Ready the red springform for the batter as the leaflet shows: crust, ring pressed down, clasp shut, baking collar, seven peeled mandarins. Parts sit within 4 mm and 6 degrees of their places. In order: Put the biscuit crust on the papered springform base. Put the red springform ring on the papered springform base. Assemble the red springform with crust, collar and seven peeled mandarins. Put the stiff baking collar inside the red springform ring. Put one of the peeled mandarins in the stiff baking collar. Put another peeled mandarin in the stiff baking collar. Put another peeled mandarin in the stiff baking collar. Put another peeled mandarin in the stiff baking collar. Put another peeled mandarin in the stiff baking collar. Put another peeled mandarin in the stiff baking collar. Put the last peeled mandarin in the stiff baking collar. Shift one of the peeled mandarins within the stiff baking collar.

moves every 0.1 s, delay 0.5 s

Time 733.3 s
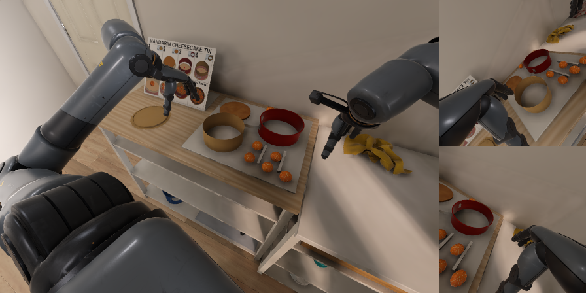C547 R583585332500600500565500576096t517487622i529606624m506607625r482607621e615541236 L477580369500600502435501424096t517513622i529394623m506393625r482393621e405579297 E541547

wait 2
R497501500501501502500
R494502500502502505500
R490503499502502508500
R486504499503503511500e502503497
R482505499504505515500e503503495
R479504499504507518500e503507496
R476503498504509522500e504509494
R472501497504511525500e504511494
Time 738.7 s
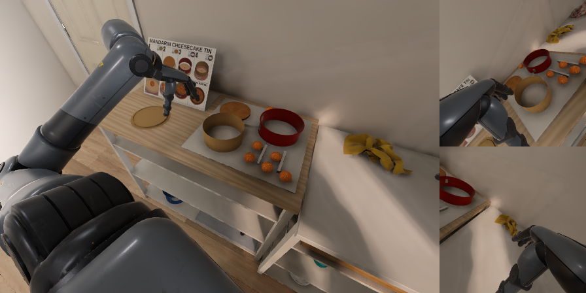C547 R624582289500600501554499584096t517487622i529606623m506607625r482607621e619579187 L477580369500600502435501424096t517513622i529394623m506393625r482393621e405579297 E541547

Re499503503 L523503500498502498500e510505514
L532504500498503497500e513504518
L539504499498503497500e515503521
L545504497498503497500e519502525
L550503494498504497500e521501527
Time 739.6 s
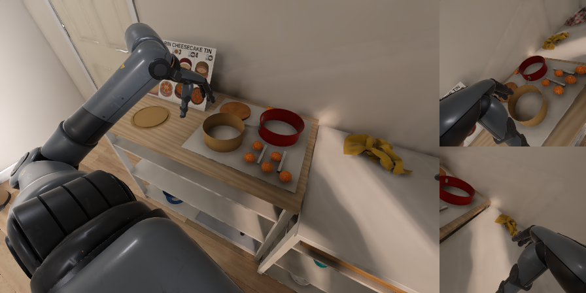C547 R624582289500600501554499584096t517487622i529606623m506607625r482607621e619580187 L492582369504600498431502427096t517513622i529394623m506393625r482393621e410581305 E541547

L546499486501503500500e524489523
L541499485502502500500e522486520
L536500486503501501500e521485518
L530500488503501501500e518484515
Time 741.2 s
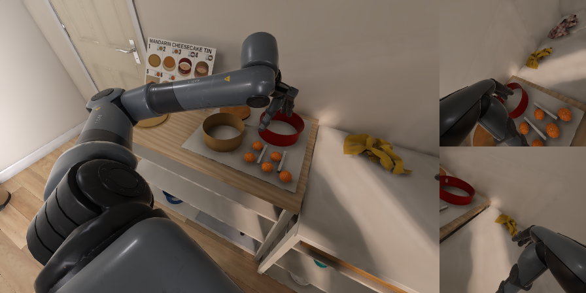C547 R624582289500600501554499584096t517487622i529606623m506607625r482607621e619579188 L550583354500600502425501434096t517513622i529394623m506393625r482393621e442563337 E541547

B492500535
R497499501 L497499500 B489499550
R496498501 B486499560
L497500500 B485499567
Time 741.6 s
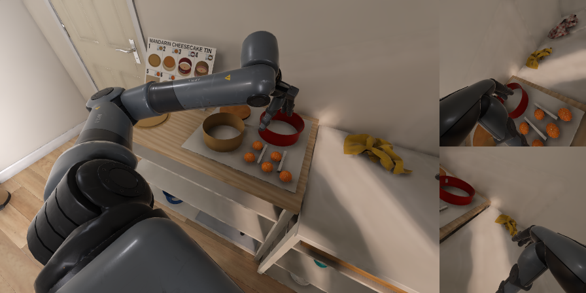C547 R624582289500600501554499584096t517487622i529606623m506607625r482607621e619579188 L550583354500600502425501434096t517513622i529394623m506393625r482393621e442563337 E541547

B484499569
L500499499 B484499568
B485499561
B488499552
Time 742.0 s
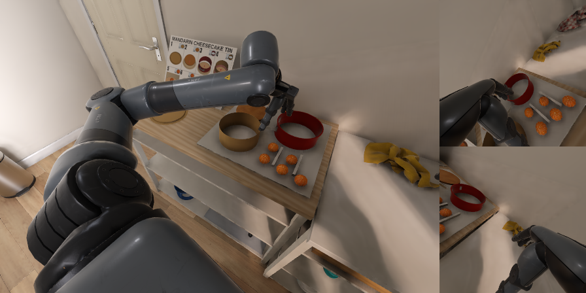C547 R623582289500600501554499584096t517487622i529606623m506607625r482607621e618579188 L550583354499600502425501434096t517513622i529394623m506393625r482393621e441563336 E541547

B491500540
L503500500 B494500525
R503501499 B498500511
L503500499 B508500507
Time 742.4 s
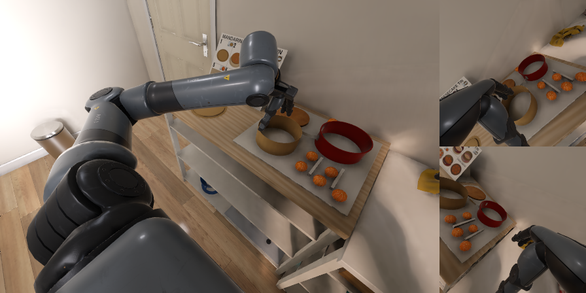C547 R623582289500600500554499584096t517487622i529606623m506607625r482607621e618579186 L549583354500600502425501434096t517513622i529394623m506393625r482393621e445563338 E541547

B523500514
B538501525
B548501534
R502503507 L501504507 B552502535
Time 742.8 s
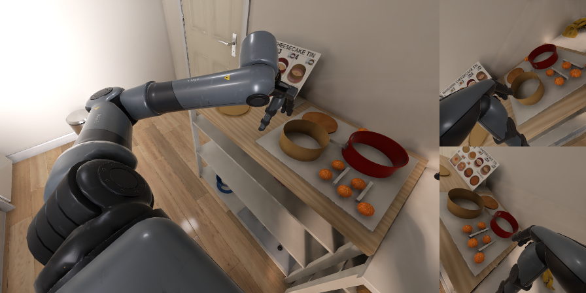C547 R624582289501600500554499584096t517487622i529606623m506607625r482607621e619579188 L550583354500600502425501434096t517513622i529394623m506393625r482393621e442563336 E541547

L499501502 B551502534
B543501528
B530501518
R498498495 L499498496 B515500508
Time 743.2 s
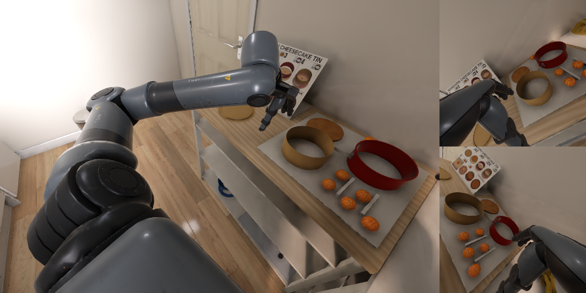C547 R624582289501600501554499584096t517487622i529606623m506607625r482607621e617580185 L550582354500600502425502434096t517513622i529394623m506393625r482393621e442563337 E541547

hold
hold
hold
hold
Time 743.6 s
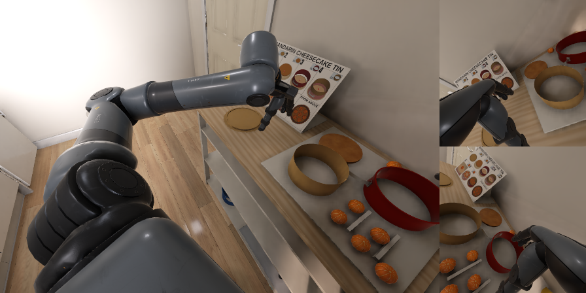C547 R623582289500600500554500584096t517487622i529606623m506607625r482607621e618579187 L549583353500600501425501434096t517513622i529394623m506393625r482393621e441562335 E541547

hold
hold
hold
hold
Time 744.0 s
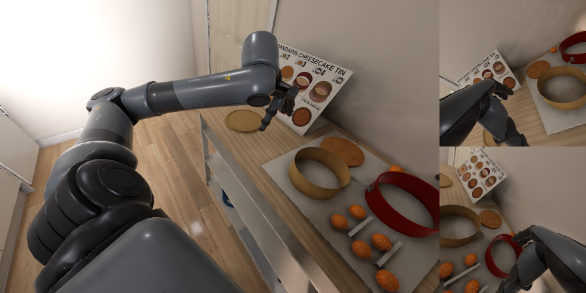C547 R624582289501600501554499584096t517487622i529606623m506607625r482607621e619579188 L550583354500600502425501434096t517513622i529394623m506393625r482393621e442563337 E541547

hold
hold
R500504501e500504500 L500504501e500504500
R500512500e500512500 L500512500e500512500
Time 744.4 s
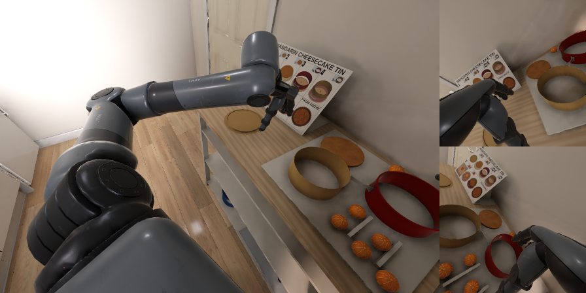C547 R624582289500600500554499584096t517487622i529606623m506607625r482607621e618579187 L550583354500600502425501434096t517513622i529394623m506393625r482393621e442563336 E541547

R500519499e500519500 L500519499e500519500
R500521500e500521500 L500521500e500521500
R500519500e500520501 L500519500e500520500
R500513500e500514501 L500513500e500515500
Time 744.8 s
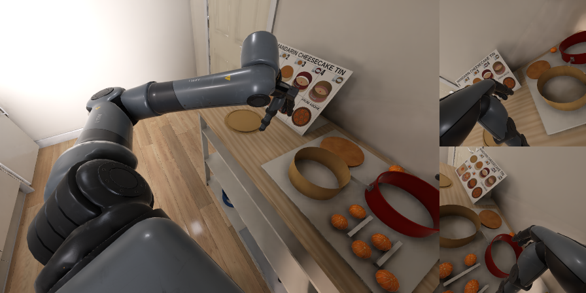C547 R624582289500600501554499584096t517487622i529606623m506607625r482607621e619579187 L550583354500600502425501434096t517513622i529394623m506393625r482393621e442563337 E541547

hold
hold
hold
L500501500
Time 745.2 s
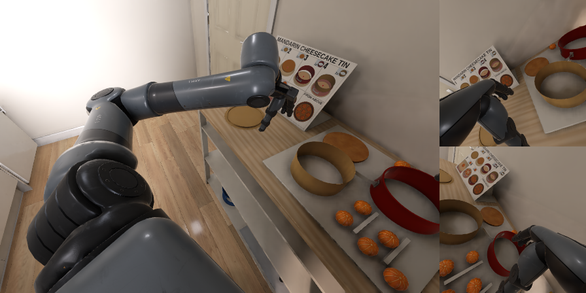C547 R624583289500600501554499584096t517487622i529606623m506607625r482607621e618578187 L550583354500600502425501434096t517513622i529394623m506393625r482393621e442562336 E541547

R500501500
E497500
E480499
E452497
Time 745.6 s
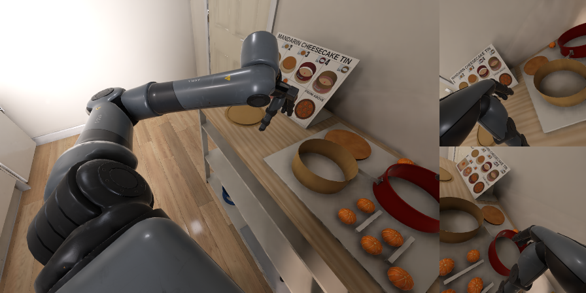C547 R624582289500600501554499584096t517487622i529606623m506607625r482607621e619580188 L550583354500600502425501434096t517513622i529394623m506393625r482393621e442563336 E541547

E419495
E389494
E367493
E355492
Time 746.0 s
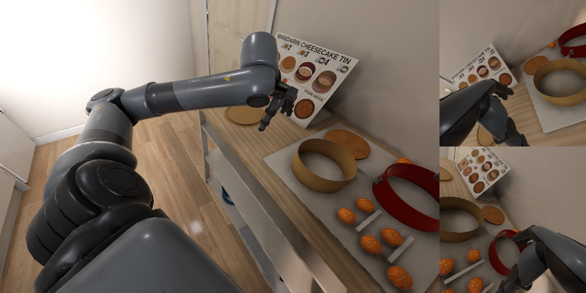C547 R623582290500600501553499585096t517487622i529606623m506607625r482607621e619580188 L549583354500600502425501434096t517513622i529394623m506393625r482393621e441563336 E540547

E355492
E367493
E389494
E421496
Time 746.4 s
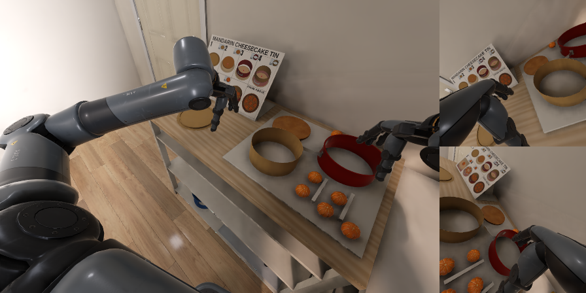C546 R593583327500600501520499598096t517487622i529606623m506607625r482607621e625580231 L501584361499600502453501412096t517513622i529394623m506393625r482393621e407564306 E520546

E455497
hold
hold
hold
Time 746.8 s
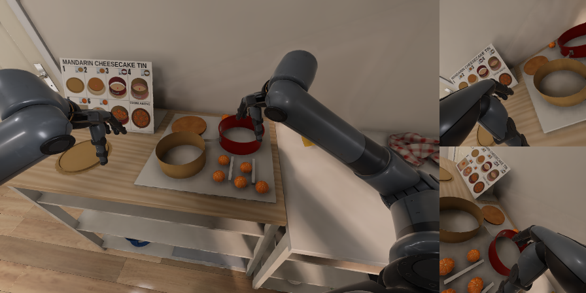C544 R528584358500600501465499594096t517487622i529606623m506607625r482607621e605581293 L431584339499600501507501400096t517513622i529394623m506393625r482393621e380564243 E488544

hold
hold
hold
hold
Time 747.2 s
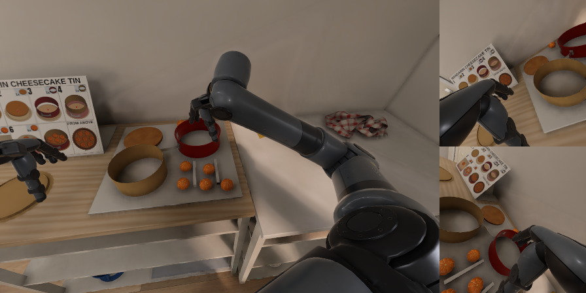C543 R491584359500600501441499581096t517487622i529606623m506607625r482607621e583581318 L403585315498600500534501406096t517513622i529394623m506393625r482393621e380565208 E472543

Lm500509501r500504501
Lm500534493r502523500
Li500501500m500555472r505557482
Lm500550457r505560457
Lm500528462r503540451
hold
Lr500502487
Lm500501495r500501494
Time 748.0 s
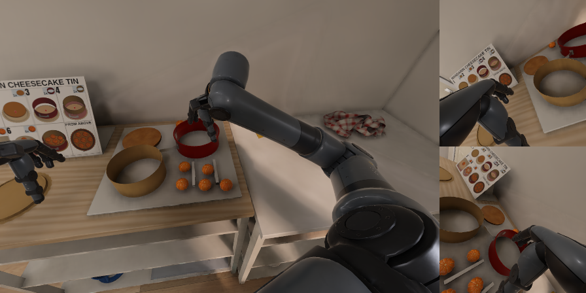C543 R490584359500600501441499581096t517487622i529606623m506607625r482607621e583581318 L403585314498600500534501406091t517513622i529394624m506416622r483408622e380565207 E472543

Lr500499495
Rm500490501r500497501 Lm500500497
Rm500466493r502477499
Ri500499500m500445472r505443481
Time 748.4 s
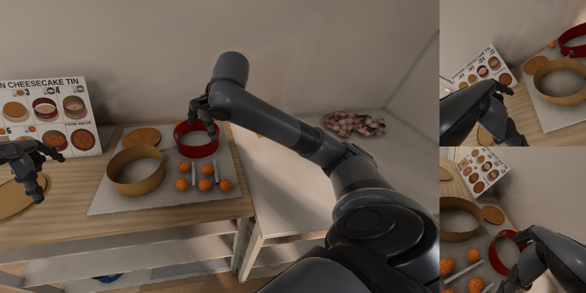C543 R490584359500600501441499581096t517487622i529606623m506607625r482607621e583581318 L403585314498600500534501406071t517513622i529395624m506456580r487460572e380565207 E472543

Rm500450457r505440456
Rm500472462r503460451
hold
Rr500498487
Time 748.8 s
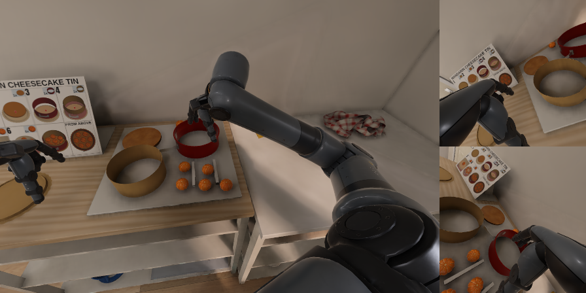C543 R490584359500600501441499581096t517487622i529606623m506601625r482605622e583581318 L403585314498600500534501406071t517513622i529395624m506456575r487460567e380565207 E472543

Rm500499495r500500494
R497500502t500502501i500499501m500500496r500501496 L500501503t500498501i500501501
R489502510499501501500 L500502513500498499500
R480504519 L500504525501496498500
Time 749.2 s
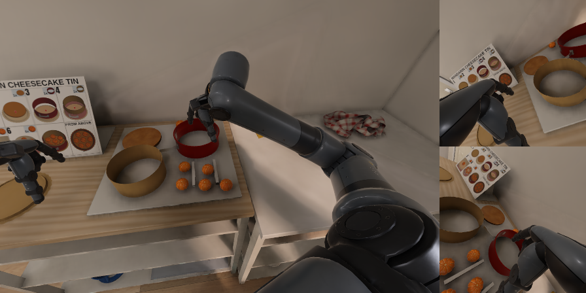C543 R490584359500600501441499581071t517487622i529605624m506545582r487540577e583581318 L403585314498600500534501406071t517513622i529395624m506456575r487460567e380565207 E472543

R471506529499502502500 L499507538501495498500
R465506533499502503500 L498509547501495498500
R462507533498502503500 L498509550502494497500
R463508532499502503500 L498508550502493497500
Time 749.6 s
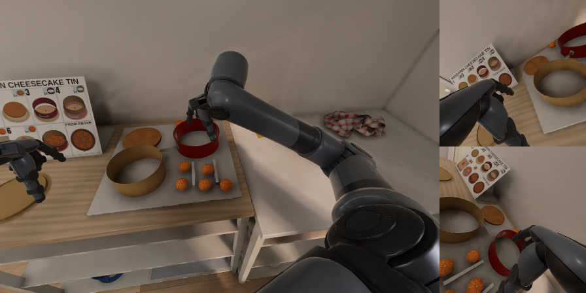C543 R489584360499600501441499581070t517488622i529605624m506544576r487540567e582581318 L403585316498600500534501406070t517512622i529395624m506456575r487460567e380565208 E472543

R463509531499502503500 L498507549502493498500
R462509533499503503500 L498507551503493498500
R462509535499503504500 L498508552503494498500
R462508536499502504500 L499509552503494498500
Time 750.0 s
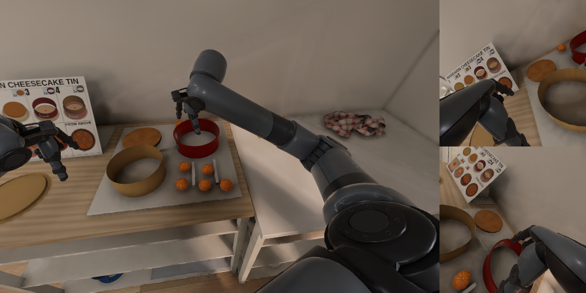C543 R476586373497600498443500582068t517489623i529604624m506544575r487540567e571580323 L403588333502600501541500409068t517511623i529396624m506456575r487460567e382569223 E472543

R463509536500502503500 L499509551503493498500
R463509535500503503500 L499510549503493498500
R465511531500503504500 L499513545503494498500
R470514524500502503500 L498516537503495498500
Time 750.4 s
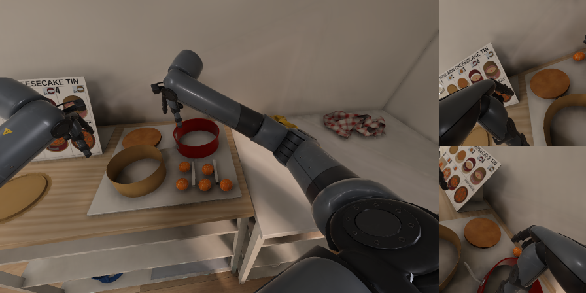C543 R462590385494600495446501584068t517489623i529604624m506544575r487540567e554578328 L402591352506600503550500413068t517511623i529396624m506456575r487460567e390570242 E472543

R481517515 L499517522
R491516506501501501500 L500515508502498500500
R498509501 L500508501
hold
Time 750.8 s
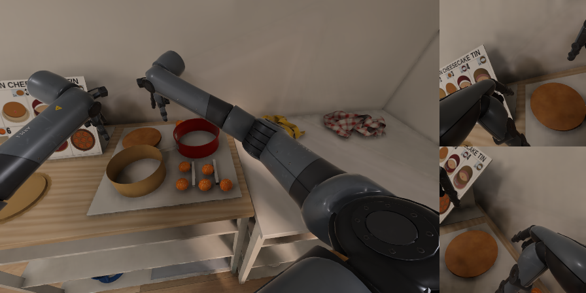C543 R445594401489599492449501586068t517489623i529604624m506544575r487540567e533571329 L401595375509599506558500418068t517511623i529396624m506456575r487460567e402568260 E472543

L500500500
hold
hold
R500500500
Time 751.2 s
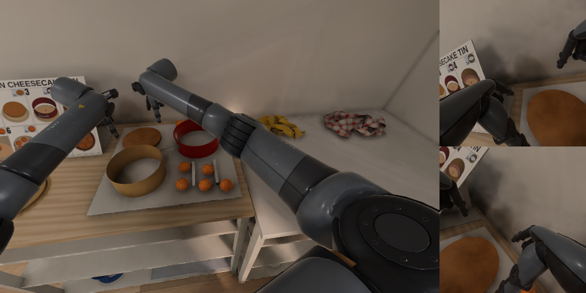C543 R436601408487599492450501587068t517489623i529604624m506544575r487540567e519565325 L401603385511599509562500422068t517511623i529396624m506456575r487460567e412567268 E472543

hold
hold
hold
hold
hold
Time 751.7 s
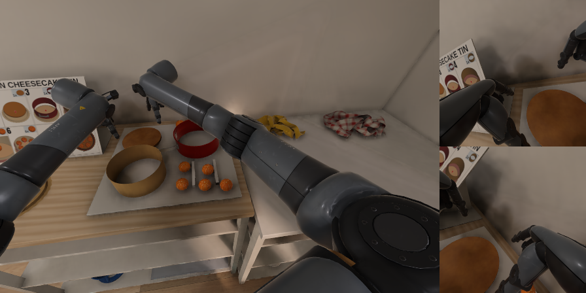C543 R436601408486599493450500587068t517489623i529604624m506544575r487540567e519566325 L401603386511599510562501422068t517511623i529396624m506456575r487460567e412567268 E472543

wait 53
R499504499 L502505501500500501500
R498510498501500499500 L503510502
R498517499 L502516501499500501500e502503501
R498522500 L501521501e502504500
R498526500 L500524500
R499527499 L501526499
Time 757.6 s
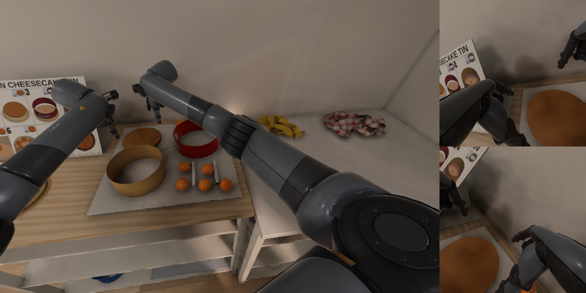C543 R436601408486599493450500587068t517489623i529604624m506544575r487540567e519566325 L401603386511599510562501422068t517511623i529396624m506456575r487460567e412567268 E472543

R500526498 L500525500
R500525499 L500525500
R500522500 L501522501
R501517500 L500517501
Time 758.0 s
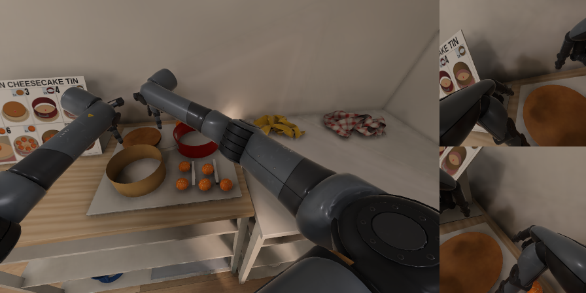C543 R435609408487599493450500587068t517489623i529604624m506544575r487540567e518568324 L402611386509599509562501422068t517511623i529396624m506456575r487460567e413568269 E472543

R500512499 L501512500
R500508499 L500507499
L500504499
R499504500 L500505500t500501500
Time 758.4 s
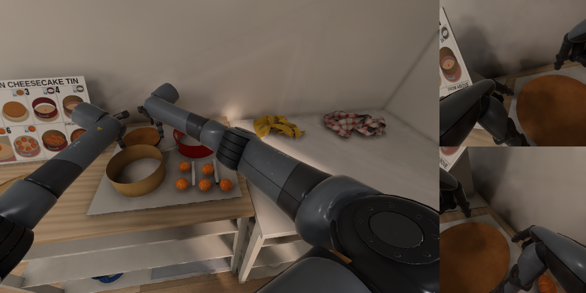C543 R435621408487599493450500587068t517489623i529604624m506544575r487540567e517572322 L402622386509599509562501422068t517511623i529396624m506456575r487460567e415573269 E472543

Rt500499500
hold
hold
R498504500 L501504500
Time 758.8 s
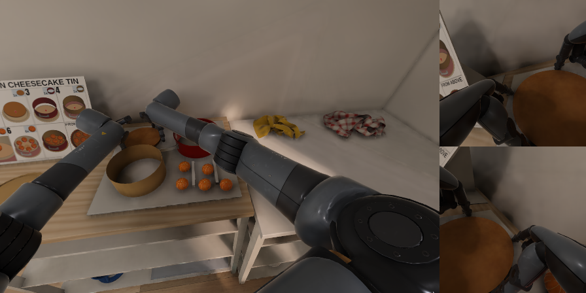C543 R435625408487599493450499587069t517489622i529604624m506544575r487540567e515573321 L402626387510599509562501422068t517511623i529396624m506456575r487460567e417575269 E472543

R497504499500500501500 L502504501501500500500i500501500
R496504498499500501500t501499500 L503505502501500499500t500502499
R496504498499500502500 L503505502501500498500
R495504497499500502500 L504505502502500498500
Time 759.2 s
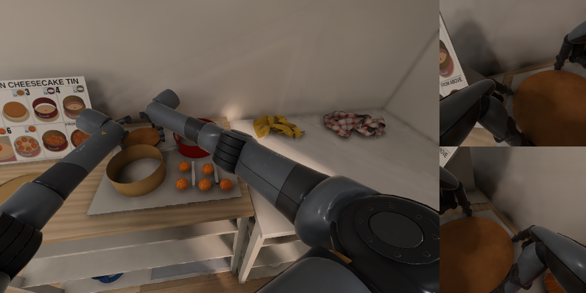C543 R435625408487599493450500587069t517489622i529604624m506544575r487540567e514573321 L402626387510599509562501422068t517511623i529396624m506456575r487460567e417575270 E472543

R496504498498500503500t503500500i500499500 L505504502502500498500
R495505497498500503500t504500500 L506505502502500498500t503502500
R495505497498501503500 L505505503502500498500t504502500i500501500
Rt505501501 L504505502t505501500
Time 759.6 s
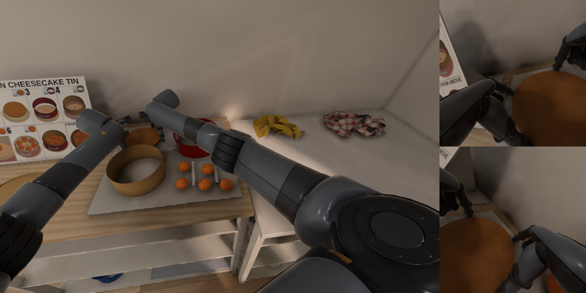C543 R434625408487599493450500587069t515489622i529604624m506544575r487540567e513572321 L402626387511599510562501422068t516511622i529396624m506456575r487460567e417575270 E472543

Rt505502501 Lt506501500i500501500
Li500503501
Rt506503501 Lt507500500i499504501
Rt506504501i500498500 Lt507499501i500506502
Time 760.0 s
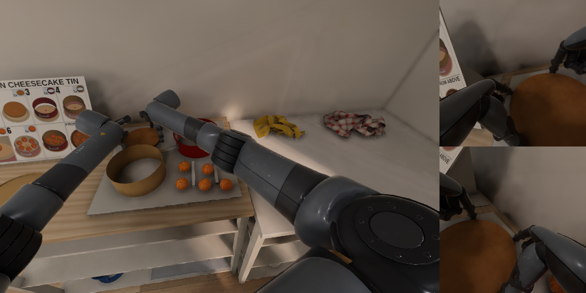C543 R433625407484598490450500587071t515487621i529604624m506544575r487540567e514573321 L403626388513598512562501421069t514511622i529396624m506456575r487460567e417575269 E472543

Ri500497501 Lt507498501i499508502
Rt506505502i500496501 Li499509502
R497504499i499494502 L503504502500500499500t505496501i499510502
R497503499500500501500i499492502 L503503501t505496502i499511503
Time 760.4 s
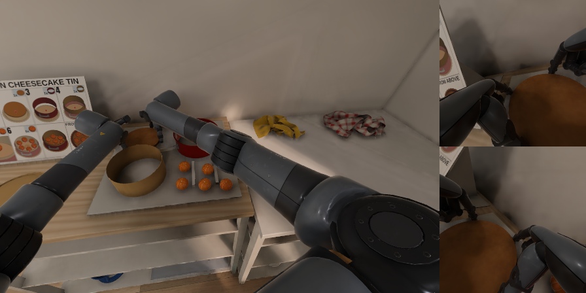C543 R433625407482598489451500587071t516486621i529604624m506544575r487540567e513573321 L404626388515598512562500421071t515513621i529396624m506456575r487460567e417576269 E472543

R497500499499500502500t505505501i499491502 L504501501501500498500t505495502i499512503
R497497499498500503500t505506501i499490502 L504498501501500497500i499513503
R497494498498501504500i499489503 L503495500502500496500t504494502i499512502
R498490498497501505500i499488503 L503490500503500494500t504493502
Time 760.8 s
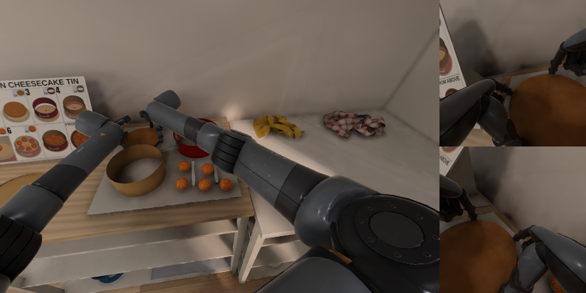C543 R433625406482598489450501587071t516487621i529604624m506544575r487540567e513573321 L404626388514598513562501421071t517514621i529398624m506456575r487460567e417576269 E472543

R499486498496500507500i499487503 L504486500504500493500t504492503
R498482498495500508500 L503482500505500492500t503491503
R498479498494500509500 L503480500506500491500t503490503
R498475498493500509500e509493507 L502476501506500490500t503488504
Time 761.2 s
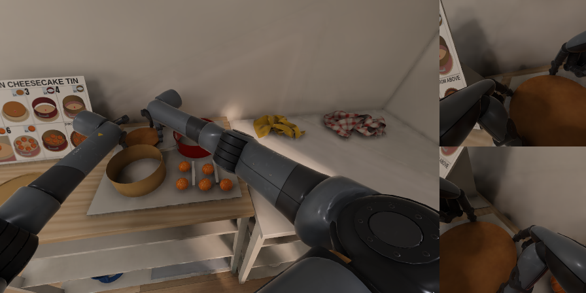C543 R433625406480597488450501587069t517488622i529602624m506544575r487540567e515573321 L404625388516598514562501421070t518515621i528400625m506456575r487460567e416576268 E472543

R499474497493500509500i499488502 L503472500506501490500
R500471496494500509500 L504468499506501491500t504488504e488495492
R502471492494500509500 L506467498506501491500t504487504e488494492
R506474485495500507500 L513472491505501493500
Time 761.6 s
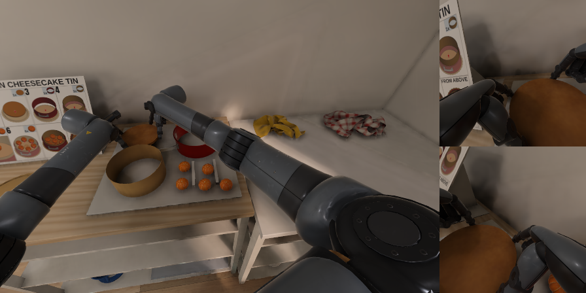C543 R433619406470594481450502587067t517488622i529601625m506544575r487540567e518574323 L404619387527594520562499422070t517516621i528402626m506456575r487460567e412577265 E472543

R513481476497500504500t503505501 L522481481t504486504
R519487471498501502500 L529488475501502498500
R521491469499501501500 L531491474501503499500t504486504
R521493469 L531493475
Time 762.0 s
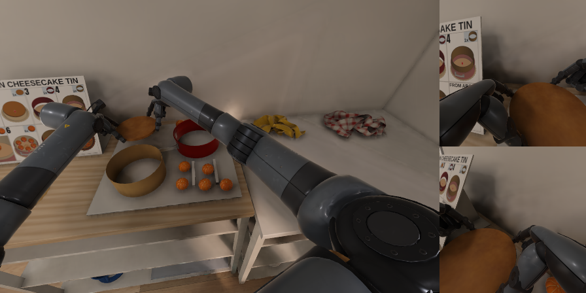C543 R434607405459587473450503587067t518488622i528600625m506544575r487540567e524572325 L404608387539588528562497422069t517514621i528402625m506456575r487460567e407576261 E472543

R521494469499500500500 L529494476500503499500
R519495471 L527494478
R517496473499500500500 L524495480
R514497477 L520496483501502500500e495503490
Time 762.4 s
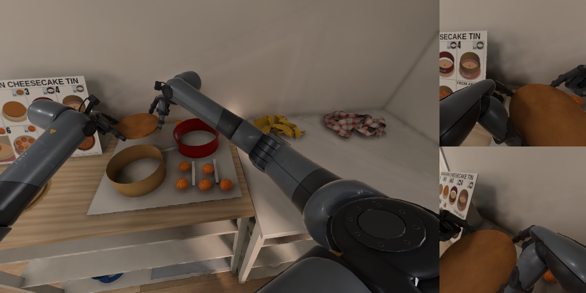C543 R440601398454584472452503588067t517488622i528600625m506544575r487540567e538581326 L411601380543585530561496421068t517513622i528401625m506456575r487460567e401579253 E472543

R511498480499500500500 L518497486501503500500
R508497484 L515498489t505487503
R506497487 L513498491
R502498491t505505501 L510498494
